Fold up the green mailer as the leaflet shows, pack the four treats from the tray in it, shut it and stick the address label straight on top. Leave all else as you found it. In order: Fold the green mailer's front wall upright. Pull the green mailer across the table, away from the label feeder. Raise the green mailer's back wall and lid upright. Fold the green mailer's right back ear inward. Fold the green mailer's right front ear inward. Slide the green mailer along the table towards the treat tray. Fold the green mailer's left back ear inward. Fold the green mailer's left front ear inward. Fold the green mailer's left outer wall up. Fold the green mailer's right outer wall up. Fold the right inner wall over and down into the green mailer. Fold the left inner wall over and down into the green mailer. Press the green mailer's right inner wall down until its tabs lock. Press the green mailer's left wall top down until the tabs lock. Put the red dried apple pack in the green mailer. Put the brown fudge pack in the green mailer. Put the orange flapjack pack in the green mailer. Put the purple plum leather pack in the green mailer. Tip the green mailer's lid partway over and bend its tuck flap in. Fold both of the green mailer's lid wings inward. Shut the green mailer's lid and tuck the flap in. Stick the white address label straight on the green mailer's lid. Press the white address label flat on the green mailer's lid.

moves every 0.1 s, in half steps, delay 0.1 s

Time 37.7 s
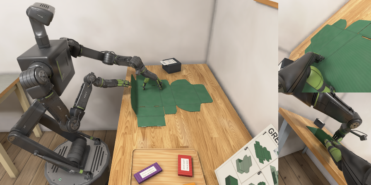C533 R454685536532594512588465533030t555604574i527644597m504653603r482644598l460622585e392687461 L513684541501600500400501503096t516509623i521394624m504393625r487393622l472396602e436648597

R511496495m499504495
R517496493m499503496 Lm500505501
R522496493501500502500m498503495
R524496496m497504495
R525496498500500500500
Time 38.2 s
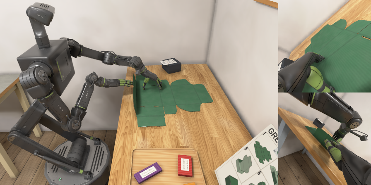C533 R458684536532594512588466534030t555604574i527644597m506654602r482645597l460622585e394686460 L513684541501600500400501503096t516509623i521394624m504394625r487393622l472396602e436648597

R525498498m496502496
R525498498m496503495
R525498498
R524500496m496503495e518492498
R519502497m496503494 Lm500505500
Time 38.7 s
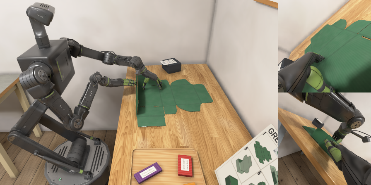C533 R464684536533594512587465534029t555604574i527644597m505653603r482645597l460622585e398685461 L513684541501600500400501503096t516509623i521394624m504394625r487393622l472396602e436648597

R515504497m496504493
R509504496m496504493
Rm497504492
Rm497505491
Rm497505491 Lm501504501
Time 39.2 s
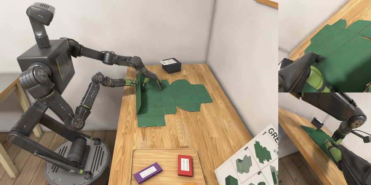C533 R467684536533594512587465534030t555604574i527644597m504655600r482645597l460622585e400684460 L513684541501600500400501504096t515509623i521394624m504394625r487393622l472396602e436648597

Rm498503494
R499500498m498501497
Rm499500500 Lm500503502
Rm499499501
Rm500499502
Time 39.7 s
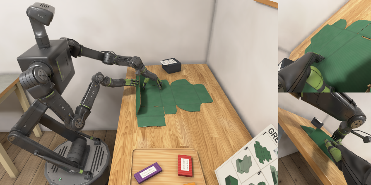C533 R467684536533594512587465534032t555604574i527644597m503657594r482645597l460622585e400684460 L513684541501600500400501503096t515509623i521394624m504394625r487393622l472396602e436648597

Rm500499503 Lt500501501
Rm500498504 Lt500503501
Rm500498504 Lt501504500
Rm500498504 Lm500502501
Rm500498503
